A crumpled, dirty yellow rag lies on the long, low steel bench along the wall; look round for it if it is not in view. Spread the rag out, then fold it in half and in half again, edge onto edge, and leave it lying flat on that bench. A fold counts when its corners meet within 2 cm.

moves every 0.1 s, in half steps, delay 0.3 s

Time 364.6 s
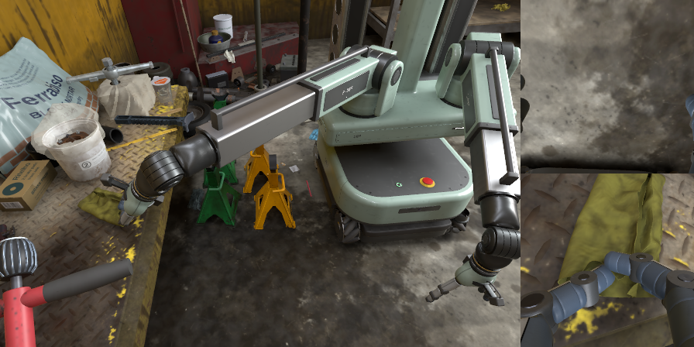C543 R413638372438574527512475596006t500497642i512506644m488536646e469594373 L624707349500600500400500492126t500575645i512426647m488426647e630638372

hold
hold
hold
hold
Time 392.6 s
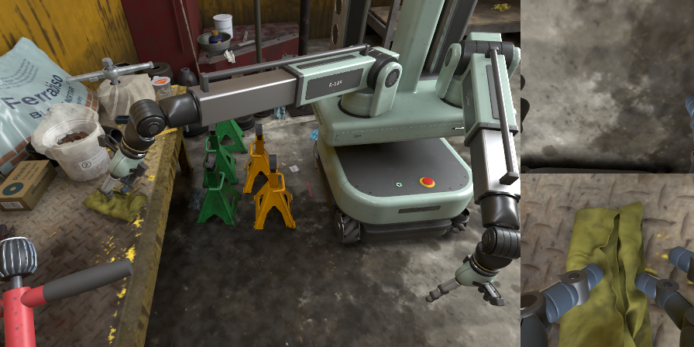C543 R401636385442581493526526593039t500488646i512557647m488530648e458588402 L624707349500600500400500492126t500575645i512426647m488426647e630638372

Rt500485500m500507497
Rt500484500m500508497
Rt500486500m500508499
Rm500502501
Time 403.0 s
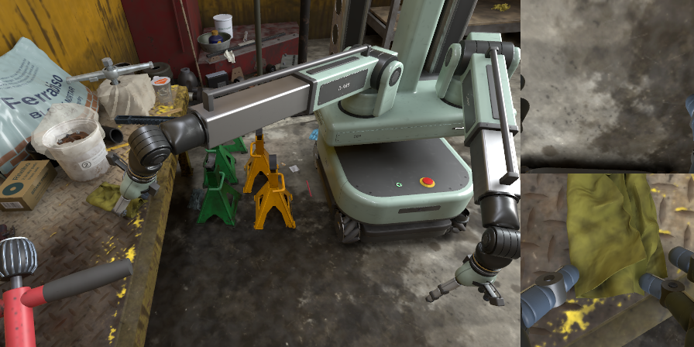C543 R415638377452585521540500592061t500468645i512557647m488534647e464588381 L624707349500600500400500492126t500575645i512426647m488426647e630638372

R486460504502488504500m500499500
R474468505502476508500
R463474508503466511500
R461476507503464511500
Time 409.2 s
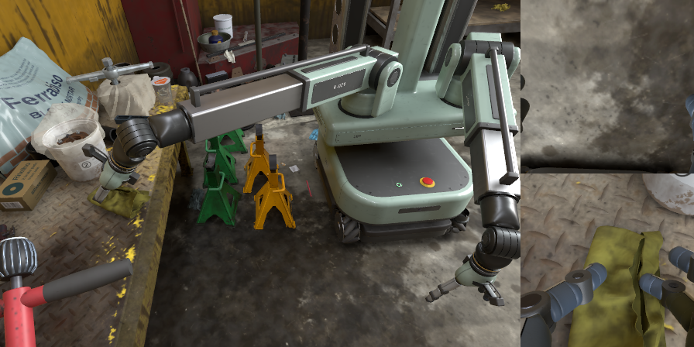C543 R397633382438577515521498598038t500491646i512557647m488535646e456589388 L624707349500600500400500492126t500575645i512426647m488426647e630638372

R501520498498500499500
hold
hold
R500486500
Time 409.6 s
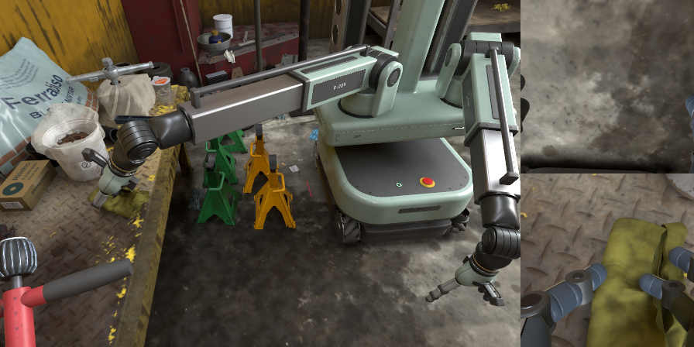C543 R397636379438578510520503598038t500491646i512557647m488535646e456590387 L624707349500600500400500492126t500575645i512426647m488426647e630638372

R503474499
R514470496497498494500
R524476495494498487500
R523494497494498487500
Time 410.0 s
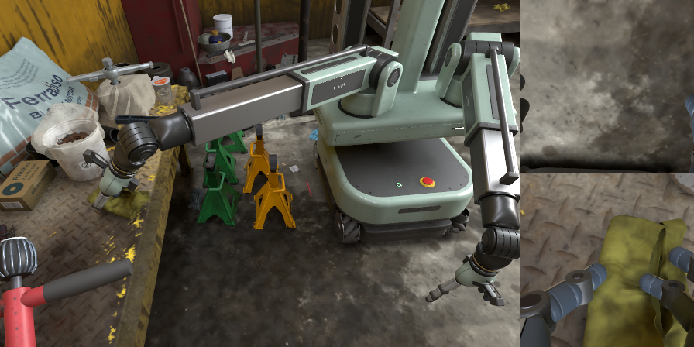C543 R397636379438578510520504598038t500491646i512557647m488535646e456591387 L624707349500600500400500492126t500575645i512426647m488426647e630638372

R514512499496500491500
R504520500497500494500
R500520500
R500512500
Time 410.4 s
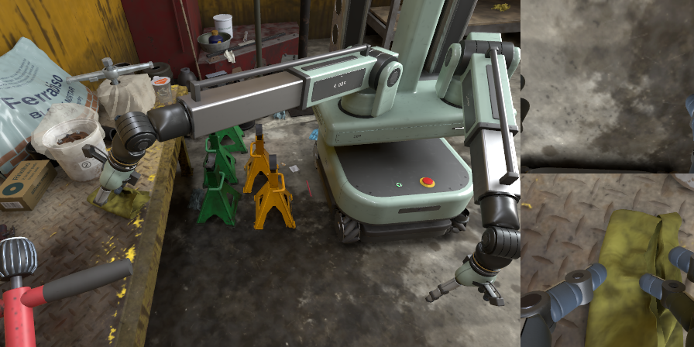C543 R401634378443582507519505598038t500491646i512557647m488535646e456586388 L624707349500600500400500492126t500575645i512426647m488426647e630638372

R501504498
R503488499
R504474500
R514470499497500494500
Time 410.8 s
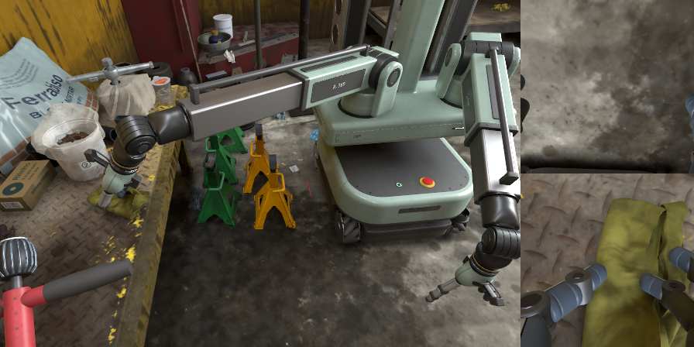C543 R401637378444583506520506598038t500491646i512557647m488535646e455588389 L624707349500600500400500492126t500575645i512426647m488426647e630638372

R524476498494500487500
R523494497494500487500
R513512498
R505520499
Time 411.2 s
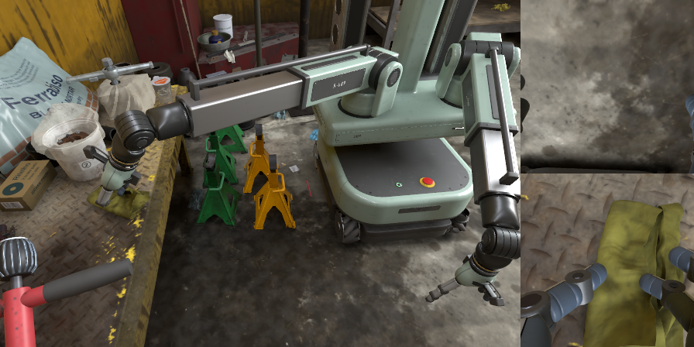C543 R402634378446584505520506598038t500491646i512557647m488535646e456586389 L624707349500600500400500492126t500575645i512426647m488426647e630638372

R503520499
hold
R500504500
hold
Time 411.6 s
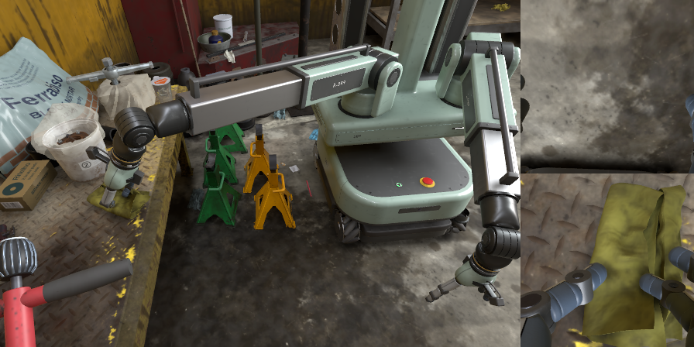C543 R404636378450586504520508598038t500491646i512557647m488535646e455585390 L624707349500600500400500492126t500575645i512426647m488426647e630638372

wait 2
R502486501
R503474499
R514470499
R524476498
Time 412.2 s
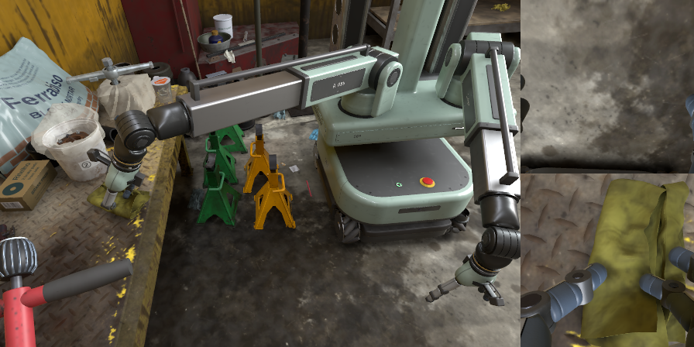C543 R404637378450586504520507598038t500491646i512557647m488535646e455587390 L624707349500600500400500492126t500575645i512426647m488426647e630638372

R524496498
R514512499
R507522500
R503520499
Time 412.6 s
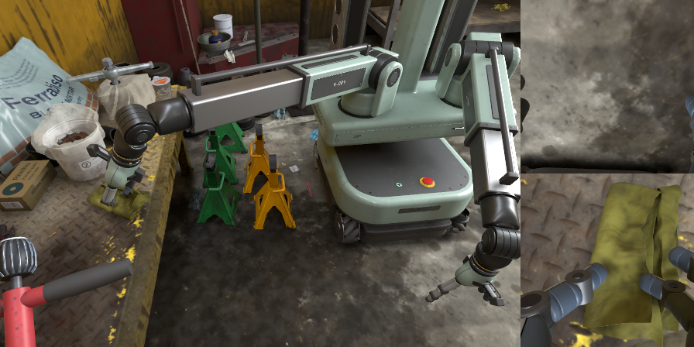C543 R406633377450586503520508598038t500491646i512557647m488535646e457584390 L624707349500600500400500492126t500575645i512426647m488426647e630638372

R502512501
R500502500
R500488500
R503476499
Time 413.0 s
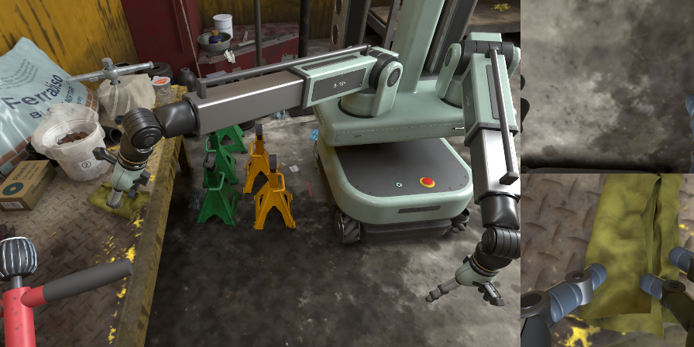C543 R408636377450586503520508598038t500491646i512557647m488535646e459586390 L624707349500600500400500492126t500575645i512426647m488426647e630638372

R514470499
R526476499
R524496498
R514512499
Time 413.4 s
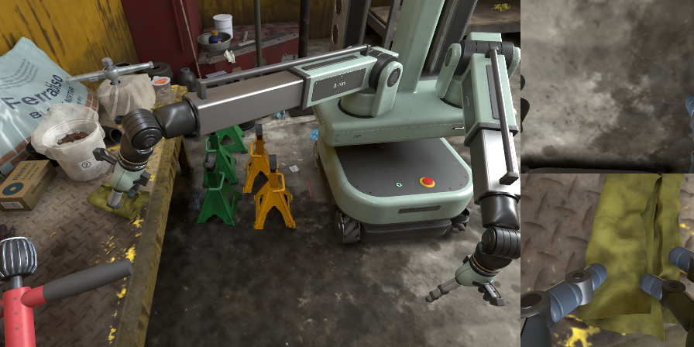C543 R408636377450586504520507598038t500491646i512557647m488535646e459585390 L624707349500600500400500492126t500575645i512426647m488426647e630638372

R505520499
R503520499
hold
hold
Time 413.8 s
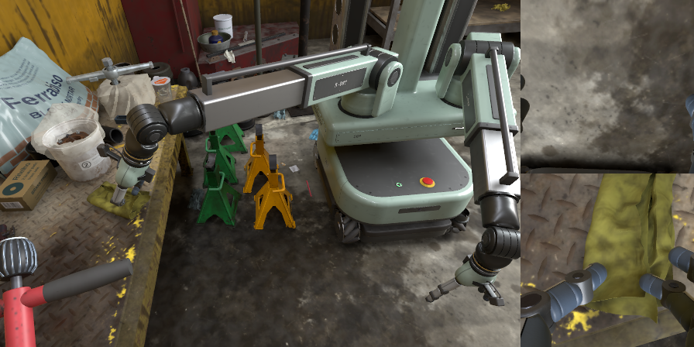C543 R411634377450586503520508598038t500491646i512557647m488535646e462584390 L624707349500600500400500492126t500575645i512426647m488426647e630638372

R500486500
R499474502502500501500
R496464511506498506500
R490462522510498511500
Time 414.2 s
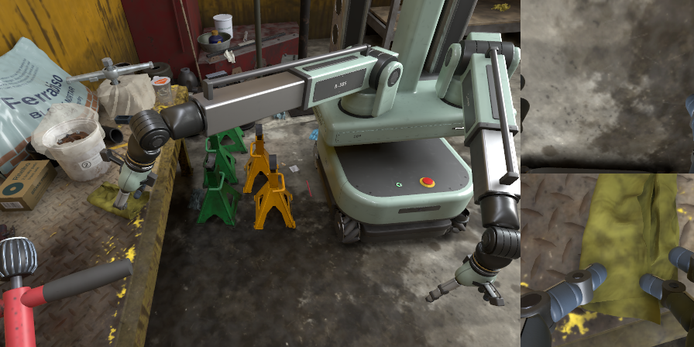C543 R411637377450586504520508598038t500491646i512557647m488535646e462587390 L624707349500600500400500492126t500575645i512426647m488426647e630638372

R487462530514498513500
R487464530514498513500
R490472522510498511500
hold
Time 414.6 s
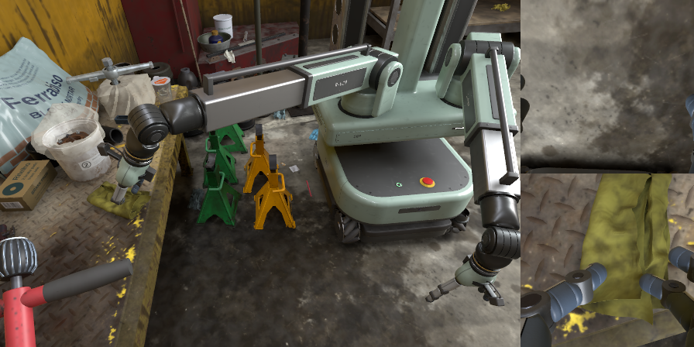C543 R411632379448585505519505598038t500491646i512557647m488535646e463584390 L624707349500600500400500492126t500575645i512426647m488426647e630638372

hold
hold
hold
R516500505512492500500t500490500i500494500m500494500
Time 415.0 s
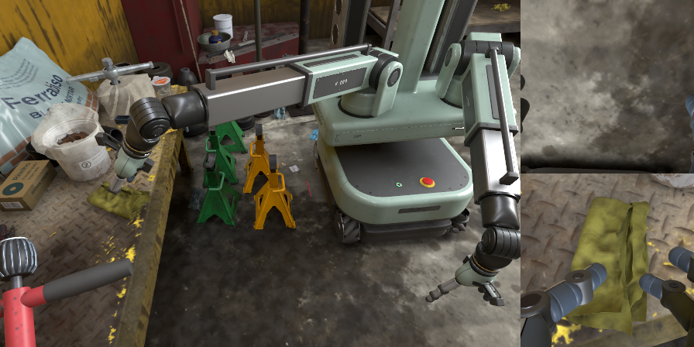C543 R409628383443581510518501598038t500491646i512557647m488535646e464582391 L624707349500600500400500492126t500575645i512426647m488426647e630638372

R532504509522482499500i500488500m500488500
R542506511529474498500i500488500m500488500
R546506513531472499500i500488500m500488500
R545506515533470499500i500488500m500495500
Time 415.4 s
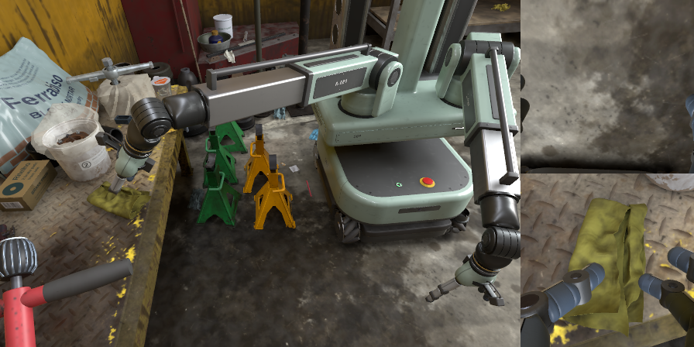C543 R409628383442581511515497599040t500487646i512555647m488532647e464582391 L624707349500600500400500492126t500575645i512426647m488426647e630638372

R545506515533470499500i500488500m500495500
R546506513533470499500i500488500
R546506513533472499500i500488500
R547506514532472498500i500488500
